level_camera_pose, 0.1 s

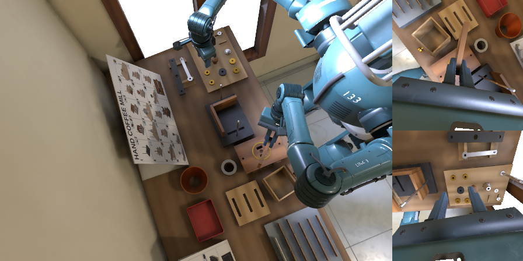R -64 1048 614, 0 100 0, -49 0 87, 44. L 152 1057 290, -21 86 -46, -91 0 42, 9. Base. Camera 1241, -8 95 31, 100 9 0
R484762404500600500451500587044 L538764323479586454409500542009 B500500500

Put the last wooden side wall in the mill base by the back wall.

L538765330473587458417500555000
